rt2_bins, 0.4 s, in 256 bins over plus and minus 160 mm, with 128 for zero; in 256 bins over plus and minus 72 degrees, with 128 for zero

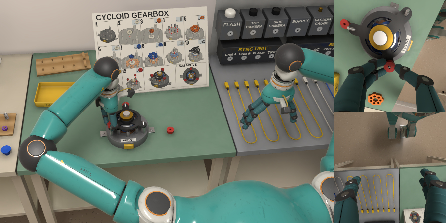R 346 -136 206, 0 0 -100, 0 100 0, 126, tips 0 -75 146, 12 74 147, -12 74 147. L 487 328 88, 3 1 -100, -97 -24 -3, 16, tips 0 17 145, 12 -17 146, -12 -15 146. Base. Camera -418 302 1081, 68 -12 -72, -13 -99 4

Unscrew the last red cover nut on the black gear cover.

0 128 128 128 128 128 128 0 128 128 128 128 128 128 128 128 128 129 127 128 129 128 217 252 128 128 128 128 128 128 128 128 128 128 128 128
